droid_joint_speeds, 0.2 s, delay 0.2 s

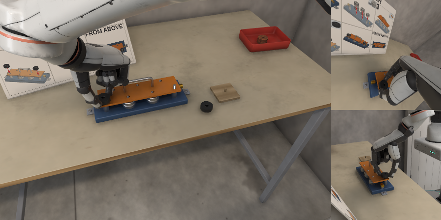R joints -42 38 80 -63 79 83, 640 342 73, 0 0 -100, 70 -72 0, 16, tips 22 41 176, 22 93 178, 10 64 89, -14 60 80, -31 60 72. Torso joints 465. Camera 139 359 507, 65 -25 -72, -36 -93 0

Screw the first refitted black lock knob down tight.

[-0.01, 0.30, -0.51, -0.11, 0.73, 0.06, 0.99, 0.000, 0.000, 0.000, 0.000, 0.000, 0.000, 0.000, 0.000, 0.000, 0.000, 0.000, 0.000, 0.000, 0.000, 0.000, 0.000]
